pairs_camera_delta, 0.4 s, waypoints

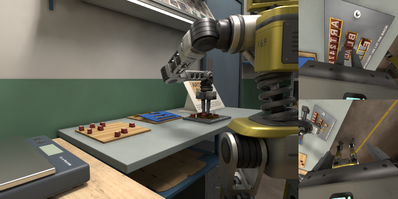R 554 -247 967, 2 100 9, 100 -1 -4, 110. L 337 71 1112, 1 100 9, 64 6 -76, 19. Base. Camera 227, -2 -100 -9

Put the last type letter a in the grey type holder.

R: position x=+0 y=+0 z=+0 | L: position x=+0 y=+12 z=+1 rotation rx=+0.1 ry=+0.0 rz=+0.0 grip=-9 | base forward=+0 left=+0 turn_left=+0.0
